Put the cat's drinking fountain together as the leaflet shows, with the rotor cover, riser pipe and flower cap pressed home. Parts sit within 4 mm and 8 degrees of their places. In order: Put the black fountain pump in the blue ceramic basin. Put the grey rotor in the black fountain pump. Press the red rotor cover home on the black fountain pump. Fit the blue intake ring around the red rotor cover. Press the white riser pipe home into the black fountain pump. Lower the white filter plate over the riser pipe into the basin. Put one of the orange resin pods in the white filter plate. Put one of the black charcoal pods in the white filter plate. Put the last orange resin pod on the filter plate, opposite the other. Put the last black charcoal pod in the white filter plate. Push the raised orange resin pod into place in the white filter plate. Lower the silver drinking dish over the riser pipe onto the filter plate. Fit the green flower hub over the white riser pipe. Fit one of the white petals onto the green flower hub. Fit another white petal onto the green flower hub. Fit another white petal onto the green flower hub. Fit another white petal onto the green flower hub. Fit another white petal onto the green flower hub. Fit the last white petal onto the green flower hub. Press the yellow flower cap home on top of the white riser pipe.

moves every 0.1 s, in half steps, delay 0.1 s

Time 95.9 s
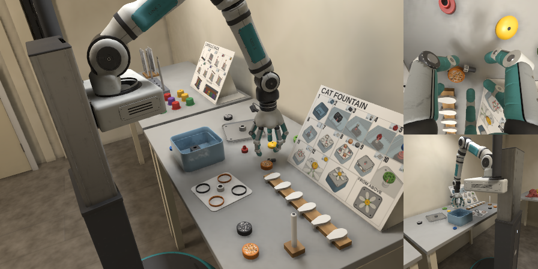C527 R543653517500600500590500456057t500455647i548484647m519527646r481526646l440481647e499499507

R495502496500478500500
R496502494500478500500
R494502494500478500500
R493502496500478500500
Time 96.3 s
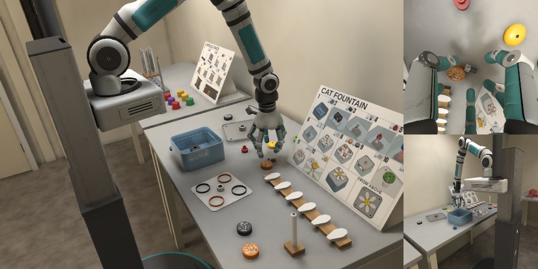C527 R542654516500600500596500472057t500455647i548484647m519527646r481526646l440481647e500499507

R493502496500478500500
R493502496500478500500
R495502496500478500500
R495502496500478500500
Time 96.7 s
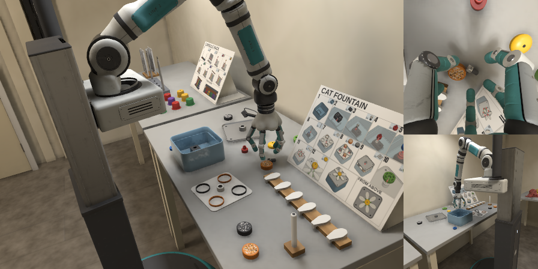C527 R541655516500600500599500489057t500455647i548484647m519527646r481526646l440481647e500499507

R495504496500478500500
R495504496500478500500
R495502496500480500500
R493504496501480498500
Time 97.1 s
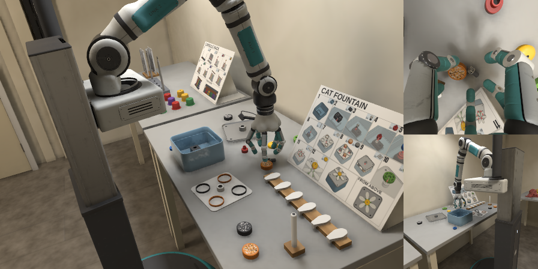C527 R540656515499600500600501504057t500455647i548484647m519527646r481526646l440481647e500500507

R495514496501484498500
R497524497500492500500
R499526497
R498520499
